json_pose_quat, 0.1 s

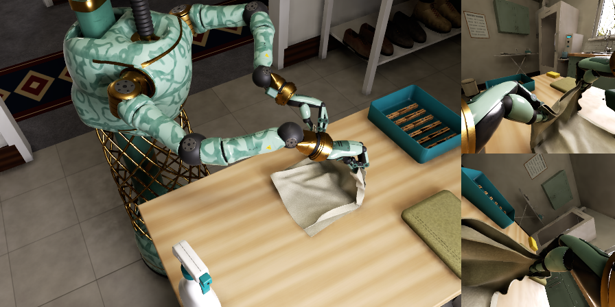R 643 -179 896, 44 0 -90, 85 33 42, 0, tips 11 35 106, 14 45 106, 5 38 53. L 535 -76 894, 43 -59 -69, -87 -47 -14, 0, tips 12 -31 106, 21 -39 104, 6 -41 106. Camera 591 -831 1626, -25 63 -73, 95 31 -6
{"right": {"position": [0.643, -0.179, 0.896], "rotation": [0.184, 0.563, 0.795, 0.131], "gripper": 0.000, "thumb": [0.011, 0.035, 0.106], "index": [0.014, 0.045, 0.106], "middle": [0.005, 0.038, 0.053]}, "left": {"position": [0.535, -0.076, 0.894], "rotation": [0.144, 0.775, -0.493, 0.368], "gripper": 0.000, "thumb": [0.012, -0.031, 0.106], "index": [0.021, -0.039, 0.104], "middle": [0.006, -0.041, 0.106]}}

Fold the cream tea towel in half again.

{"right": {"position": [0.629, -0.197, 0.894], "rotation": [0.156, 0.554, 0.813, 0.090], "gripper": 0.001, "thumb": [0.014, 0.058, 0.097], "index": [0.017, 0.024, 0.096]}, "left": {"position": [0.519, -0.095, 0.893], "rotation": [0.160, 0.779, -0.496, 0.348], "thumb": [0.015, -0.054, 0.096], "index": [0.017, -0.030, 0.100], "middle": [0.004, -0.030, 0.100]}}
